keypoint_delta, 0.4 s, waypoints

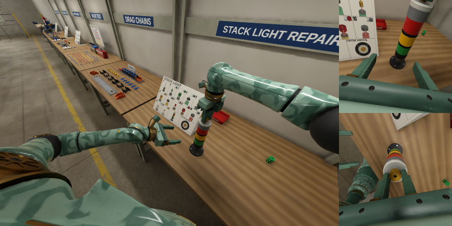R 173 380 371, 1 100 -1, 83 -1 55, 27. L 28 486 359, 85 43 31, 34 0 -94, 84. Base. Camera 669, 0 68 73, 100 0 0

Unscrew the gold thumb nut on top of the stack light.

R497499502537500506462501497 L499501501501499500501499500 B500500500
